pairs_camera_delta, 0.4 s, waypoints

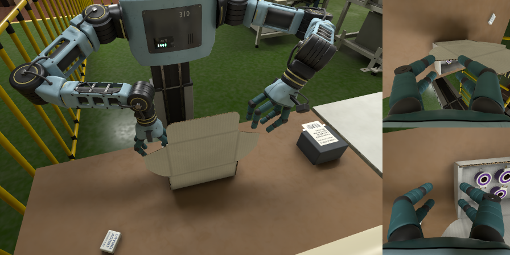R -127 73 764, 4 71 70, 99 -15 9, 48, tips 19 -32 131, 19 32 131, -19 32 131, -19 -32 131. L 199 -15 646, -42 73 54, -87 -17 -45, 40, tips 18 28 131, 19 -28 131, -19 -28 131, -19 28 131. Base. Camera 696, -3 -71 -70

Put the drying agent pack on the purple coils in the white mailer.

R: position x=-76 y=+74 z=-51 rotation rx=+0.3 ry=+6.6 rz=+7.3 thumb thumb_x=+0 thumb_y=+0 thumb_z=+0 index index_x=+0 index_y=+0 index_z=+0 middle middle_x=+0 middle_y=+0 middle_z=+0 ring ring_x=+0 ring_y=+0 ring_z=+0 | L: position x=+0 y=+0 z=+0 rotation rx=+0.1 ry=+0.0 rz=+0.0 grip=+1 thumb thumb_x=+0 thumb_y=+0 thumb_z=+0 index index_x=+0 index_y=+0 index_z=+0 middle middle_x=+0 middle_y=+0 middle_z=+0 ring ring_x=+0 ring_y=+0 ring_z=+0 | base forward=+0 left=+0 turn_left=+0.0
